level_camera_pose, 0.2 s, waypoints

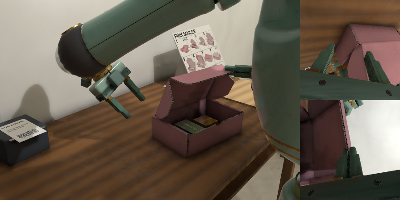R 224 267 866, -99 -3 14, 3 -100 -3, 2. L -47 353 813, 65 76 -2, 56 -46 69, 59. Base. Camera 463, 0 38 92, 100 0 0
R556567467401497514503400497002 L488588453565576498556454569059 B500500500

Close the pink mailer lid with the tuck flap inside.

R556567467401497514503400497001 L491584452570572500545456578063
